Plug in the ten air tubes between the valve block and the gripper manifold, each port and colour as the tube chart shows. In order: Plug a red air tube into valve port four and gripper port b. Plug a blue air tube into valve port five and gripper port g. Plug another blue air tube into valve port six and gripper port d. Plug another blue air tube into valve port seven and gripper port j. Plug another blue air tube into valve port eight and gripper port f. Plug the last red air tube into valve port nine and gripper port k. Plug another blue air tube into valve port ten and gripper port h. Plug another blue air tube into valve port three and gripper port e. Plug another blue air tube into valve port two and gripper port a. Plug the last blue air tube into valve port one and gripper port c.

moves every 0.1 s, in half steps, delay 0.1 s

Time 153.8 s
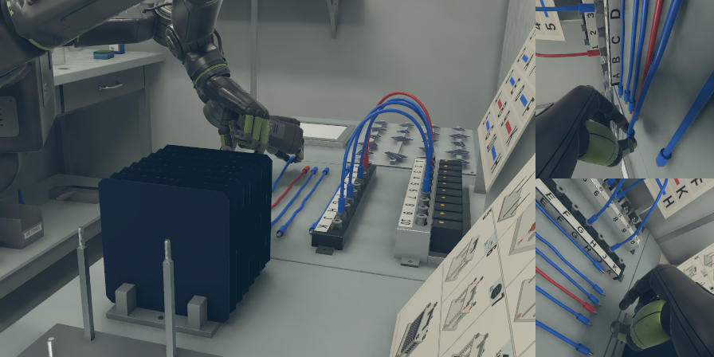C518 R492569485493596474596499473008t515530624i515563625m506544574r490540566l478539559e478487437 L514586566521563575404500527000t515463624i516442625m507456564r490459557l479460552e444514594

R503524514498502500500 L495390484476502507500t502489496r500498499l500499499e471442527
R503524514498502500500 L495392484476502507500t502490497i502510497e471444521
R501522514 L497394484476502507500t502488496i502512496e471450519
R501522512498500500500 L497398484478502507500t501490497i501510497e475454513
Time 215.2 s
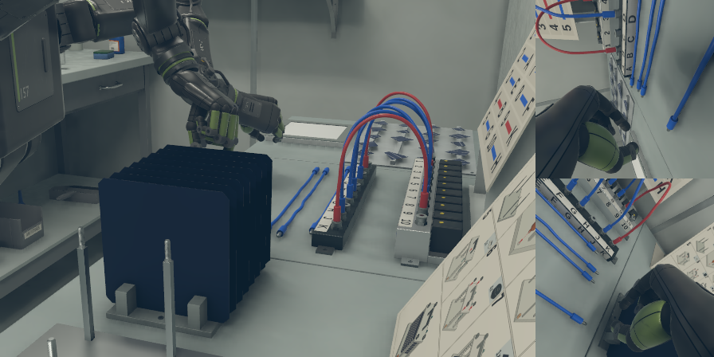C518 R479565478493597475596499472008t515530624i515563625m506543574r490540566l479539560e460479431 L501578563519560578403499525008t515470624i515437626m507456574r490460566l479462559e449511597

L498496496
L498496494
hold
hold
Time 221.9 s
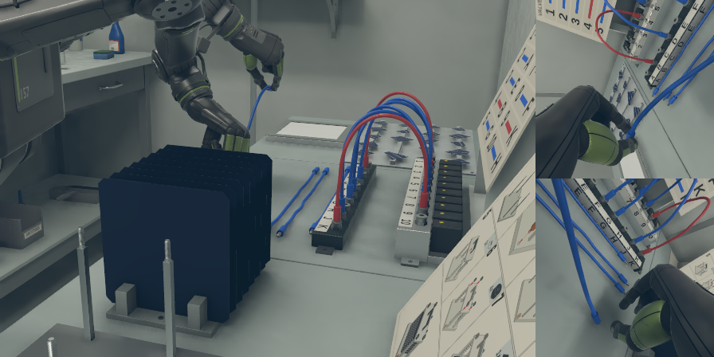C518 R483578493493596471597500475008t515530624i515563625m506543574r490540566l479539560e467497445 L501549563514583554404500527000t516463625i516442626m507455563r490457556l478458551e431502609

R498518498e508526498
R496540498502500500500e516556493
R496552498504502500500e518574491
R498552498e514580493
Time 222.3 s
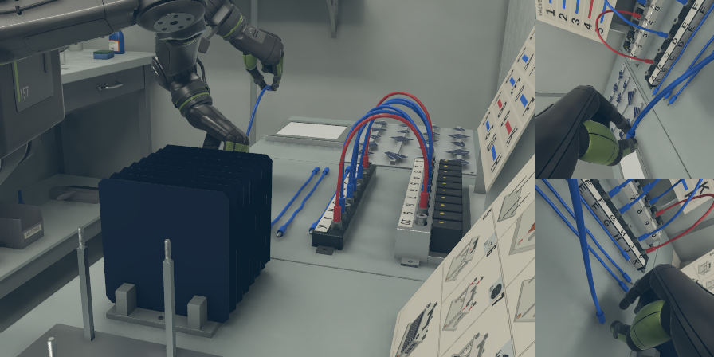C518 R483584493493596472597500475008t515530624i515563625m506543574r490540566l479539560e470507443 L501549563515583554404500527000t516463625i516442626m507455563r490457556l478458551e431502609

R498540498e508560496
R496520498e504534494
R496506498500500498500e502516496
hold
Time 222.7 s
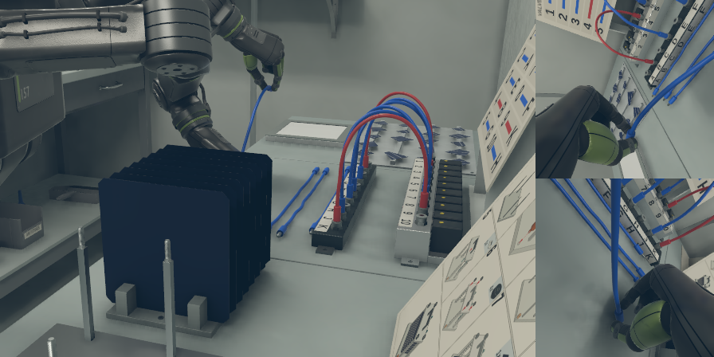C518 R483591493493596473597500474008t515530624i515563625m506543574r490540566l479539560e471516442 L501549563515583554404500527000t516463625i516442626m507455563r490457556l478458551e431502610

Lt500488496
hold
hold
hold
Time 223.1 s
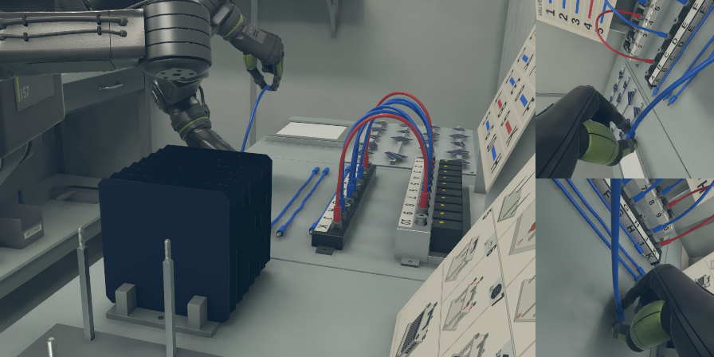C518 R483591493493596473597499474008t515530624i515563625m506543574r490540566l479539560e471516442 L501549563515583554404500527000t515463625i516442626m507455563r490457556l478458551e431502609

hold
hold
hold
hold
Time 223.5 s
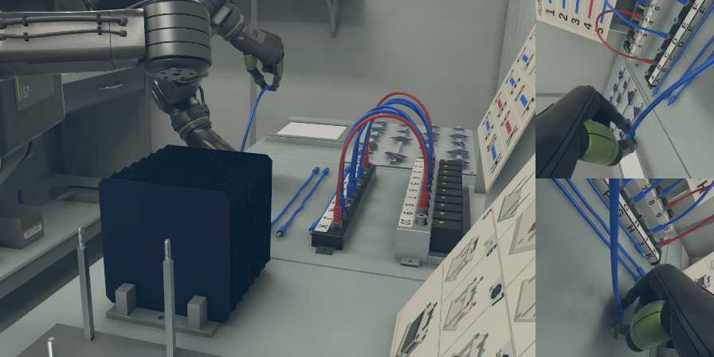C518 R483591493493596473597499474008t515530624i515563625m506543574r490540566l479539560e471516442 L501549563514583554404500527000t515463625i516442626m507455563r490457556l478458551e431502609

hold
hold
hold
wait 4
Rt500503500i500496500
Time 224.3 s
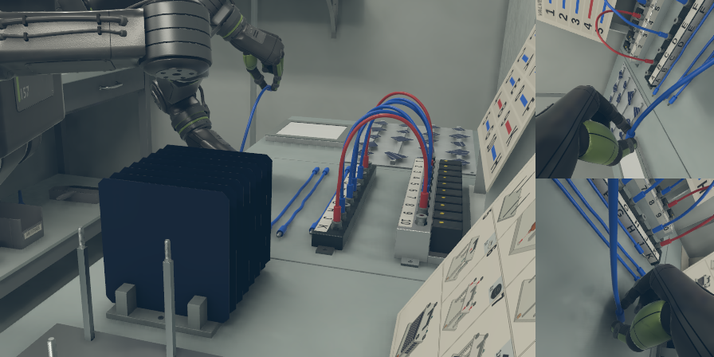C518 R483591493493596473597499474008t515530624i515563625m506543574r490540566l479539560e471516442 L501549563515583554404500527000t515463625i516442626m507455563r490457556l478458551e431502609

R500498498
Rt500503500i501496500
Rt500503500i501496500
Ri501496500
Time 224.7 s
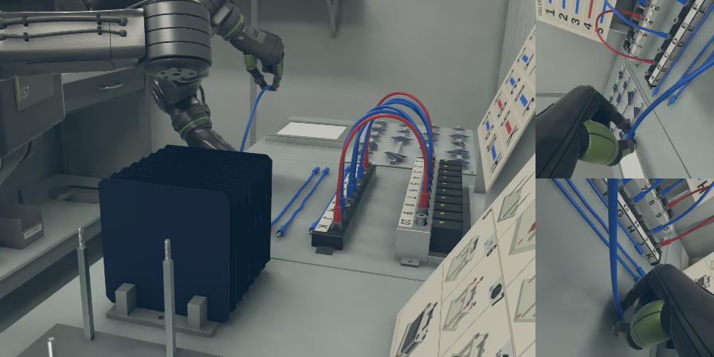C518 R483591493493596473597499474002t515534624i516558625m506543574r490540566l479539560e471516442 L501549563515583554404500527000t515463625i516442626m507455563r490457556l478458551e431502609

Rt500503500i500496500
Rt500503499i500496499l500500499
Rt501509497i501491496m500500498r500501498l500500498
Rt502515494i503485493m500500497r500500497l500500497
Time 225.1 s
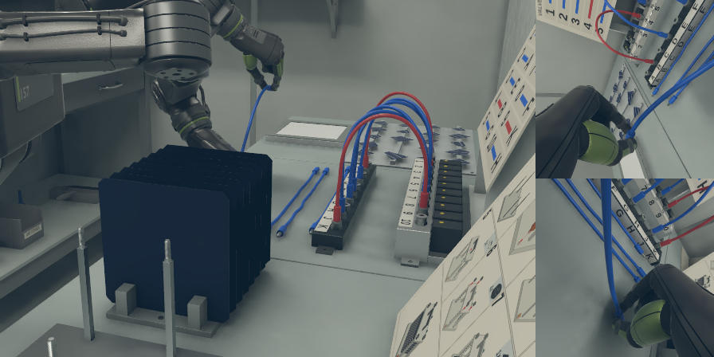C518 R483591493493596473597499474001t515534624i516557625m506543573r490540565l479539559e471516442 L501549563515583554404500527000t515463625i516442626m507455563r490457556l478458551e431502609

Rt502516495m500500497r500500497l501500497
Ri502485495m500500497r500500497
Rm500500497r500500497l501501497
Ri502485494m500500497r500500497
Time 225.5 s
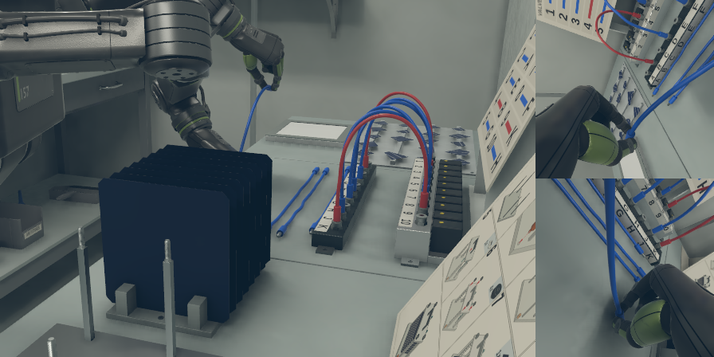C518 R483591493493596473597499474000t515536624i516556625m506544569r490540561l479539556e471516442 L501549563515583554404500527000t514463625i516442626m507455563r490457556l478458551e431502609

Rm500500497r500500497l500500498
Rm500500497r500501497l500500498
hold
Rm500500497l500501498 Lt502488496i502512496
R498496498502500500500r499501498 L498498496
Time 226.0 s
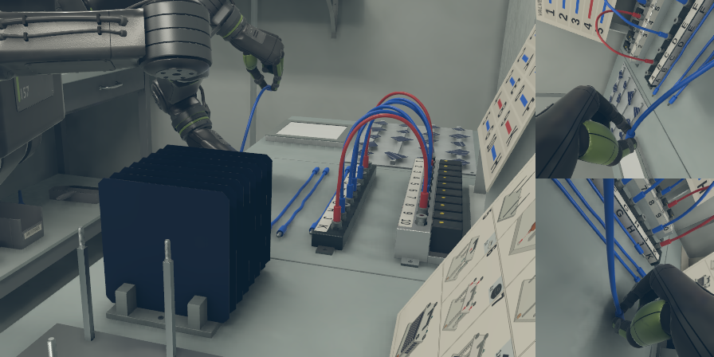C518 R483591493493596473597499474000t515535624i516556625m507544565r491541558l479540552e471516442 L501549563515583554404500527000t515463625i516442626m507455563r490457556l478458551e431502609

R498492498506500498500 L500498490494498500500
R498486496510500498500t501516494m500501499r499501499l500501499 L503498480488498503500
R500476494516500495500 L506498468480498503500
R502468492522500493500 L510498457472496503500
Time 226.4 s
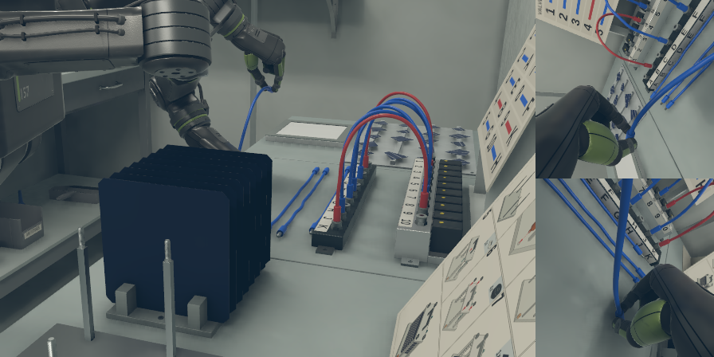C518 R483589493495598480597499474000t515536624i516556625m507545563r490542556l478541551e471514438 L502549559513588547403500525000t515463625i516442626m507455563r490457556l478458551e432502609

R505464488524502493500 L510498451466494506500
R513464481526502493500 L510498449464494506500
R521462473526500493500 L512500449464494504500
R526460467526500493500 L512502449466494504500
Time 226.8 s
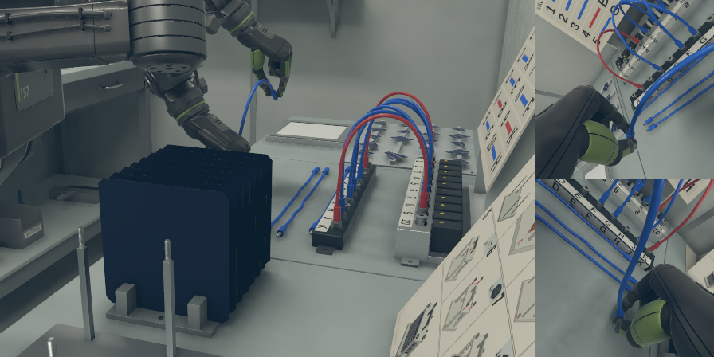C518 R486581490501600498596499473000t515536624i516556625m507545563r490542556l478541551e470511424 L505550548507597523402503520000t515463625i516442626m507455563r490457556l478458551e435503607

R528460467526500493500 L510502449466494504500
R530460466526502493500e478486423 L510500451464494504500e510506494
R530460466526502493500 L512502451464496504500
R528462467526500493500 L512502451464496504500
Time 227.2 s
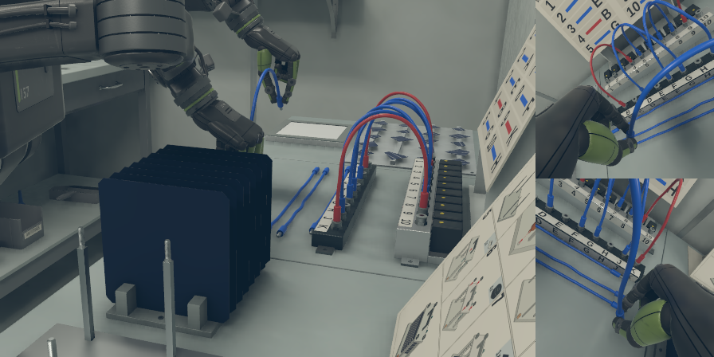C518 R493573484506598518596499472000t515536624i516556625m507545563r490542556l478541551e466509407 L507551536504600497401504516000t515463625i516442626m507455563r490457556l478458551e438505606

R528462465526500493500 L510502449464494506500
R528462465526502493500 L510502449466494506500
R528462467526502493500 L510504451466494504500
R528462467526500493500 L512504451464494504500
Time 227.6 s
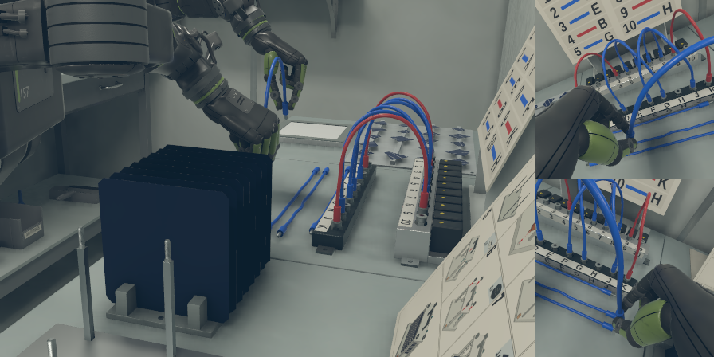C518 R500564477511593536596499472000t515536624i516556625m507545563r490542556l478541551e458510392 L510552524500596471401503510000t515463625i516442626m507455563r490457556l478458551e441509604

R530462466526500493500 L512504451464494504500
R530464466526500491500e459508448 L510504451464494504500
R528464469526502491500 L510506453466494504500
R525466473524502493500 L508506458470496503500
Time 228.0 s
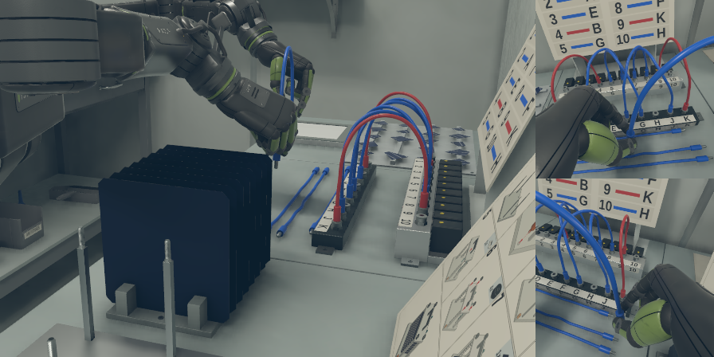C518 R507556471517583553596499471000t515536624i516556625m507545563r490542556l478541551e450512380 L512553513499585447400502505000t515463625i516442626m507455563r490457556l478458551e443514603

R517476479518500495500 L504502468478496503500e511512489
R511484487510500498500 L503500480486498503500
R504492494504500498500 L500498492492498500500
R500494500502500498500
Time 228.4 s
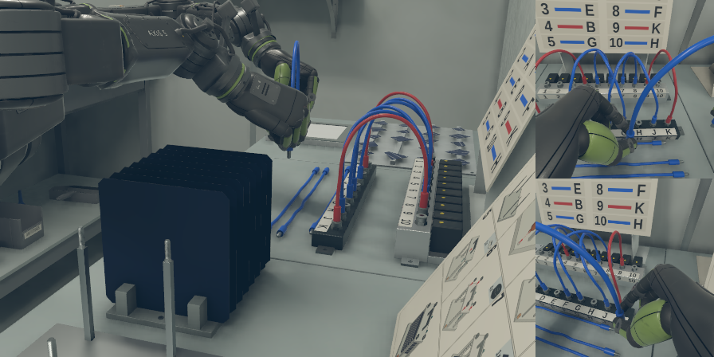C518 R510553468519578560596499471000t515536624i516556625m507545563r490542556l478541551e446514376 L514553507498578437400500503000t515463625i516442626m507455563r490457556l478458551e445517602

hold
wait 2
R500498498 L498500498
R508500496 L502502496500496500500
R520504493 L504506492500488500500
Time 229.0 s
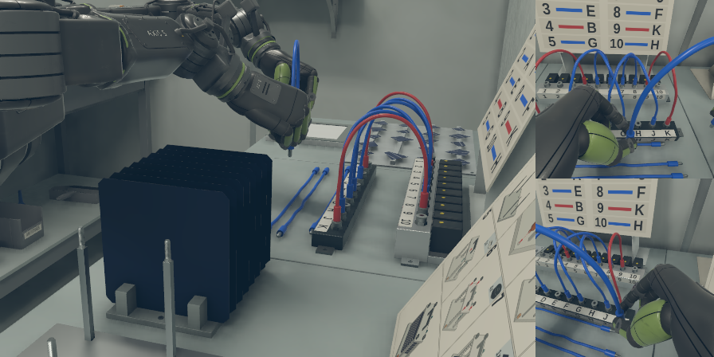C518 R511553468519577560596499471000t515536624i516556625m507545563r490542556l478541551e446514376 L514554507499578437400500502000t515463625i516442626m507455563r490457556l478458551e445517601

R536510490500502500500 L507514488502478500500t503488496
R551512485502504500500e513502511 L511520481502470500500
R561514481502504500500e513500511 L515520477500464500500
R563514479 L517520475500462500500t502487495
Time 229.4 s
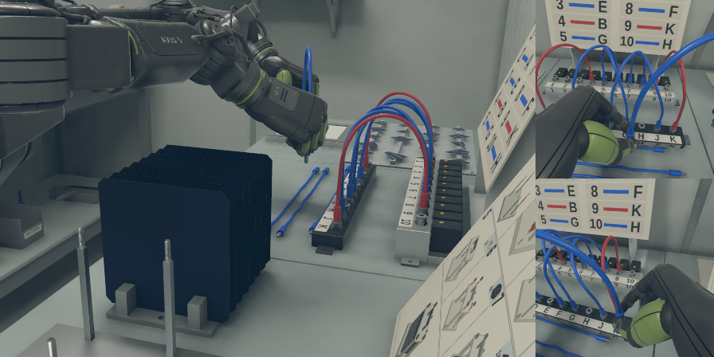C518 R522555465520577561595500469000t515536624i516556625m507545563r490542556l478541551e448514378 L517558504512578439402500481000t516463625i516442626m507455563r490457556l478458551e450519597

R561514479502504500500 L515522475500462502500t502488496
R561512481 L515522475500462500500t501486495i502514495
R563514485502504500500 L515522477500462500500t502483494i503516494
R564512489500504498500 L515522477500462502500t501486495i502514495e537510438
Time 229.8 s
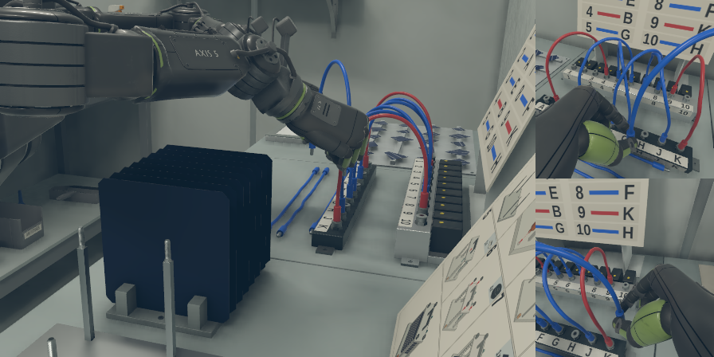C518 R534559461520576561595500468000t515536624i516556625m507545563r490542556l478541551e452517382 L521563499526578444410499457000t516463624i516442626m507455563r490457556l478458551e458524586

R564512493500504498500t503515495r500501500 L519520477500462502500t501488496i502511496
R564514497502504500500e530506539 L521520479500462500500t501487496i502513496
R564514499502504500500e532504544 L521520479500464500500t501488496i502512496
R562514501500504498500e532510546 L523518481502464502500
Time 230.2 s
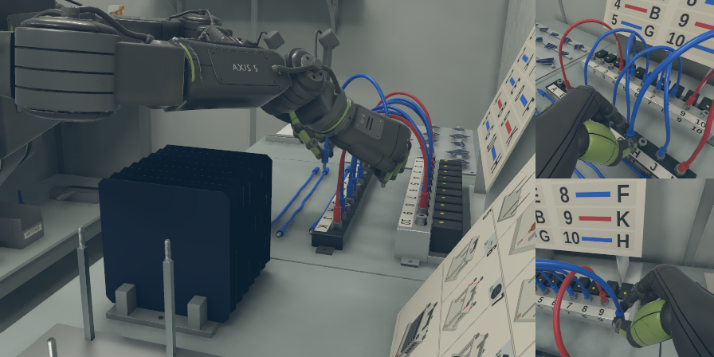C518 R549562459522576562594501466000t515536624i516556625m507545563r490543556l478541551e458518390 L526568495540579453425498434000t516462624i516442626m507455563r490457556l478458551e465526571

R550516502500504498500e526516541 L523518481502464502500
R536516502e522512535 L521520483500468500500t501487496i502513496
R522522505 L515528487500478500500t501489496i502512496
R510518507 L514526491500488500500
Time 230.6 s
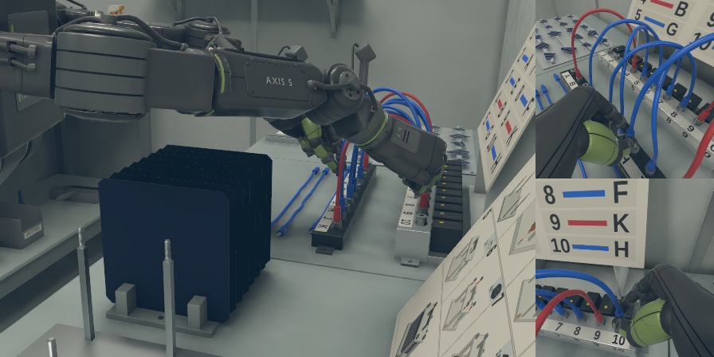C518 R560567459523576561593501464000t515536624i516556625m507545563r490543556l478541551e462521397 L532573491549579464444498417000t516462624i516441626m507455563r490457556l478458551e468529558

R502516508 L508522498500494500500
R500510504 L504516500
R500502502
R498498502
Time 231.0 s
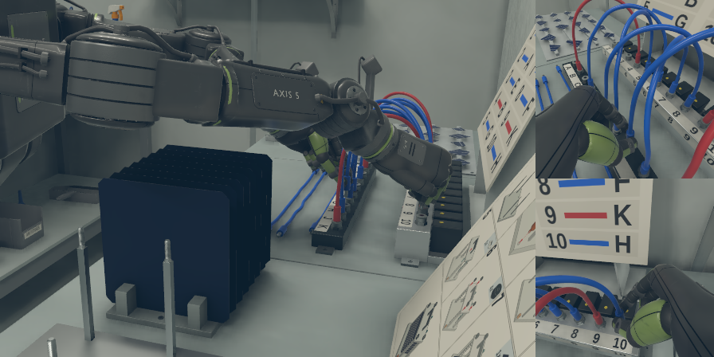C518 R561570460523576561593500464000t515536624i516556625m507545563r490543556l478541551e463523398 L534577490551579467447498415000t516463624i516442626m507455563r490457556l478458551e468532555

hold
L498498502
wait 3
R496496504 L498500504
hold
hold
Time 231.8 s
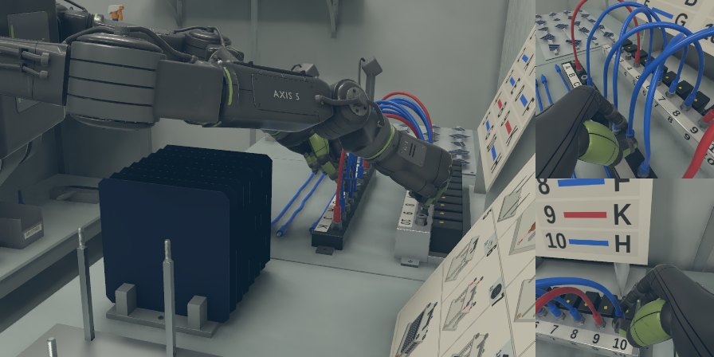C518 R561570461524576561593500464000t515536624i516556625m507545563r490543556l478541551e463523398 L534578490551579467447498415000t516463624i516442626m507455563r490457556l478458551e468532555

hold
R498502502 L496500500506500502500
R500508502502500502500 L496506498512500501500
R500510500 L496508496508500502500
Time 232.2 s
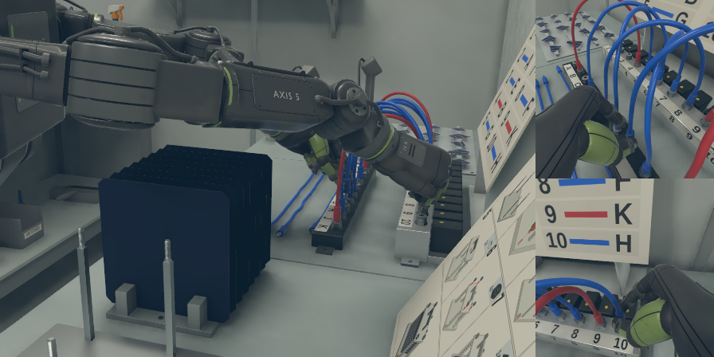C518 R561571461523575562593501464000t515536624i516556625m507545563r490543556l478541551e463523399 L534579490550581471447502415000t516463624i516442626m507455563r490457556l478458551e469532554

R498510500 L498510498
R496508502 L498508502
R496506502 L498508502t500488496
R496502502
